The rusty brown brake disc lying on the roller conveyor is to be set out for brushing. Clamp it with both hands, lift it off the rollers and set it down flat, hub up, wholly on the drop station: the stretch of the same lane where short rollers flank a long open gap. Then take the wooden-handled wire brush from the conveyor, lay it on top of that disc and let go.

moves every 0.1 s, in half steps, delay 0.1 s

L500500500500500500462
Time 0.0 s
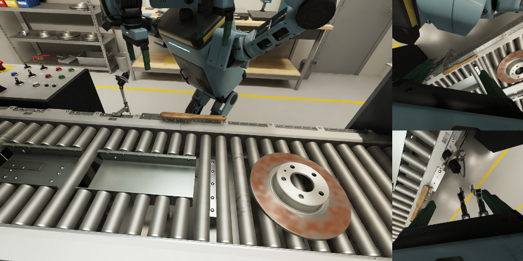C542 R445573426500600500434500576110e406545487 L514548420500600500565500424110e586518408

R499496496498502499500 L507502494502494501500
R495490489495502497500e500486506 L517506487506484507500
R490482480491504497500e500474513 L529514473512472511500
R486474473486506494500e497472518 L541520456515462514500
R483470470485508492500e499470517 L547526448517456516500
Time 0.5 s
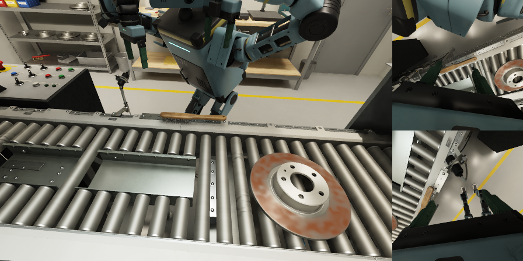C542 R444570422503600493437507577110e406541490 L520551415491599507578511439072e593531402

R482470468483508492500e500476513 L548528450519454515500
R485476471486506494500 L539524461516462512500e510612457
R490486480490504495500 L524516474509474508500e509572481
R492492488 L516508483506484505500e513536500
R491494490495502497500 L515506487505486503500e515520510
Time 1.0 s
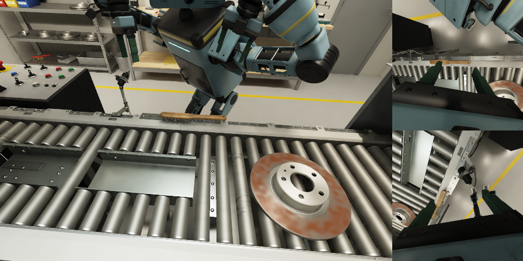C542 R440564416508598483441518579110e406538491 L528556406478596515590526466072e596555394

R494494487495504497500 L514508485506486505500e519518515
R494496487495504497500 L514508483504486505500e520514519
R492494486493502498500 L517508480506484505500e529512529
R485492477491504497500 L527514471511476507500e556496569
R480490468488506495500 L536518458514466513500e573484606
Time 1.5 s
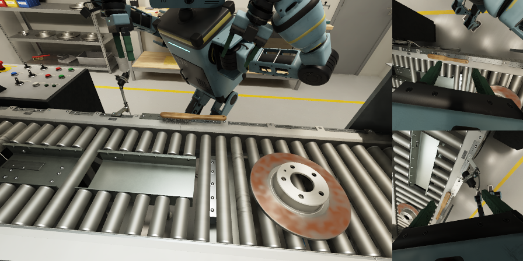C542 R437562411510597476445525579110e406538491 L533559400470594517593533485072e606559403

R479494464486506494500 L546520451515458516500e563488609
R476500461483508492500 L549520448517454516500
R474506460483508492500 L549520446517454516500
R474512460483508492500e488526495 L549522446517454516500
R478516461483508492500e486534496 L549524446517454516500
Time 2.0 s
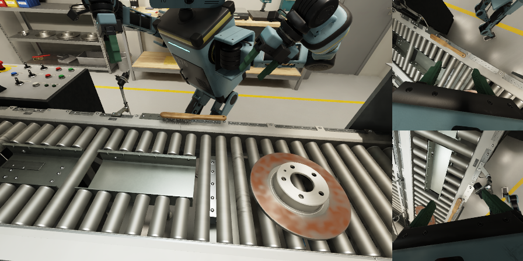C542 R431563401514591462452540578110e404543491 L546564386449584515584546529072e618559426

R478520461483508492500e487532498 L551524445517454516500
R477524463483508492500 L551524445517454516500
R475524466483508492500 L551524445517454516500
R477522465483508492500 L550522444517454516500e508522521
R479522464483508492500 L549522442517452516500
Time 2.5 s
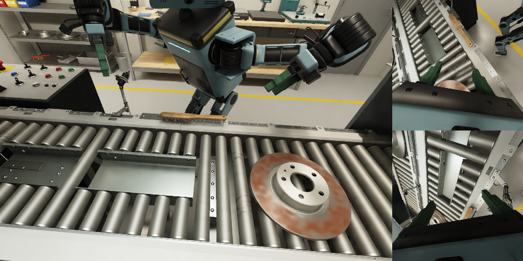C542 R425568392517584448461554575110e401549491 L559570372433574504558549565072e620562435

R479524464485508492500 L549522440517454516500
R477524465485508492500 L552522443520454517500
R477522465483508492500 L552522443520454517500
R477522465483508492500 L552522443517454516500
R479524464483508492500 L552524443517454516500
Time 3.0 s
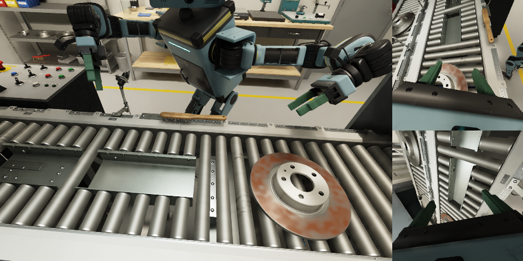C542 R419574382519574435471567568110e398557490 L573576356424564485516540590072e621565437

R481524464483508492500 L553524440517452516500
R483526465483508492500 L553524439517452516500
R486528467483508492500 L551524439517454516500
R487532469483506492500 L549526440519454515500
R487534470483508492500 L549530440519454515500
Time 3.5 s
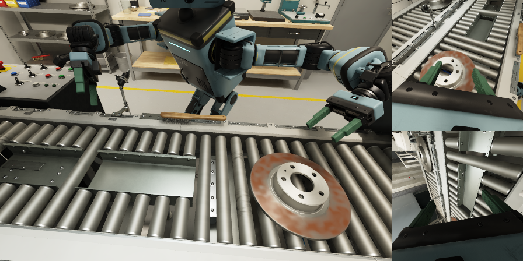C542 R414582372519560422482580557110e398568489 L589584338428556460465521591072e621565436

R492534471483508492500 L543538441517454516500
R498532471483508492500 L537548441517454516500
R500536473486506494500 L521560446515460514500
R502542472490504495500 L503572453511472509500
R503542474495504497500 L490568465506484505500
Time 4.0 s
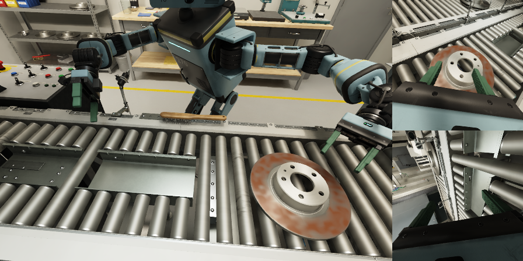C542 R413592364517548414490588547110e400578488 L596598323438555443433501574072e620567431

R503534480498502499500 L486558475
R502520491 L490536488
L495514497500500500500
hold
hold
